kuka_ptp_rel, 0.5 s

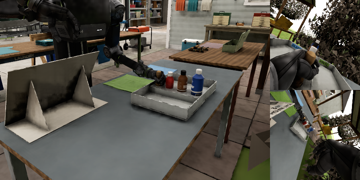R joints 65 92 -52 123 114 -54 -60, 437 -297 1170, 48 -2 -88, 19 98 8, 40, tips 12 13 104, 18 66 105, 3 66 105, -11 66 102, -23 68 92. L joints -30 12 5 109 135 -12 -50, 416 223 888, 68 -70 -23, -73 -65 -18, 0, tips 12 -37 101, 20 -46 103, 4 -48 103, -10 -47 101, -23 -54 91. Torso joints 793. Base. Camera 1071 -619 1260, -66 66 -37, 71 71 0

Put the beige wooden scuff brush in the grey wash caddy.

R: GRIP(40.3)
L: PTP_REL {A1 -0.09, A2 0.23, A3 -0.11, A4 0.32, A5 0.01, A6 0.32, A7 0.17}
L: GRIP(6.0)
L: SET_thumb({thumb_x -1.2, thumb_y 2.5, thumb_z 1.0})
L: SET_index({index_x -0.8, index_y -3.0, index_z 1.3})
L: SET_middle({middle_x -0.1, middle_y -3.6, middle_z 1.4})
L: SET_ring({ring_x 0.0, ring_y -5.6, ring_z 0.3})
L: SET_little({little_x 0.1, little_y -1.1, little_z 0.0})
